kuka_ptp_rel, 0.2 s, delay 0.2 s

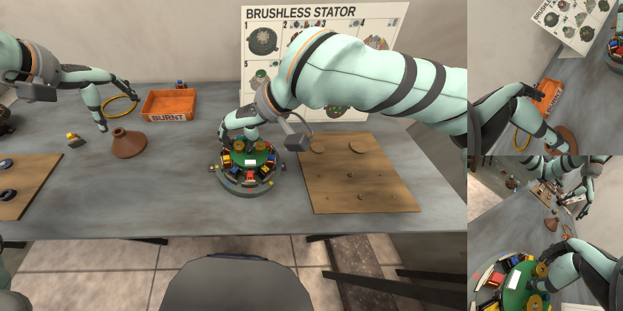R joints 96 52 -57 121 110 -79 39, 425 10 948, 0 -1 -100, 25 97 -1, 29, tips 13 18 104, 21 60 105, 6 60 105. L joints 55 68 5 129 127 -134 89, 463 267 1004, 0 0 -100, -97 26 0, 81, tips 13 10 103, 18 -89 104, 3 -90 105. Torso joints 139. Base. Head 3 41. Camera 215 5 1231, 54 4 -84, 6 -100 -2

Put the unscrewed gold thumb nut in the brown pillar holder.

R: PTP_REL {A1 10.85, A2 -3.75, A3 -9.42, A4 1.21, A5 1.14, A6 -11.61, A7 35.01}
R: GRIP(29.3)
L: PTP_REL {A1 0.04, A2 -0.01, A3 -0.05, A4 -0.01, A5 -0.01, A6 0.00, A7 0.01}
